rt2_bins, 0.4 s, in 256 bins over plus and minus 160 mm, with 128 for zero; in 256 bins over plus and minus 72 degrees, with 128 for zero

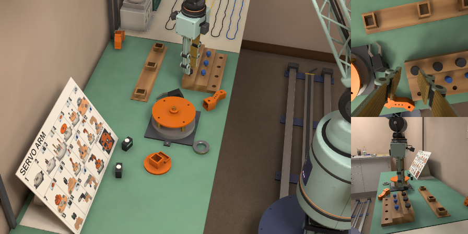R 636 -252 120, 0 1 -100, -32 -95 -1, 44. Base. Camera 419 1253 1339, 12 -70 -71, -98 -21 4

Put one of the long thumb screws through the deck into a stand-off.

0 127 119 128 128 128 134 192 128 128 128
